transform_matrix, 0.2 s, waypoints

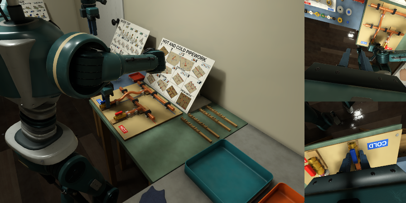R 333 15 36, 0 0 -100, 39 92 0, 26. L 444 151 363, 0 0 -100, -40 -92 0, 30. Base. Camera -301 -658 683, 70 43 -58, 53 -85 1
right matrix: -0.920 0.393 0.002 0.333 0.393 0.920 0.000 0.015 -0.002 0.000 -1.000 0.036; gripper: 0.026
left matrix: 0.917 -0.399 0.002 0.444 -0.399 -0.917 0.000 0.151 0.002 -0.001 -1.000 0.363; gripper: 0.030
base: 0.000 0.000 0.000

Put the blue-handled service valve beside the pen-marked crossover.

right matrix: -0.919 0.393 0.002 0.334 0.393 0.919 0.001 0.013 -0.002 0.001 -1.000 0.036; gripper: 0.000
left matrix: 0.916 -0.400 0.001 0.444 -0.400 -0.916 0.000 0.151 0.001 0.000 -1.000 0.363
